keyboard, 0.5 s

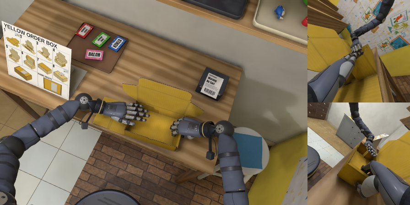R 184 977 277, -16 99 5, -94 -16 30, 12, tips 16 37 122, 21 64 125, 4 65 124, -12 66 121, -27 65 109. L -32 1006 339, 55 82 -17, -82 57 5, 28, tips 49 -106 74, 27 -144 97, 5 -153 102, -17 -145 98, -40 -123 85. Base. Camera 1812, 7 91 40, 100 -8 0

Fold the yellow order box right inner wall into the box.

R> x12 thumb 0 6 -3 index -1 -5 -2 middle 0 -2 0 ring 0 -1 0 little 0 -1 1 L> little 0 0 -2
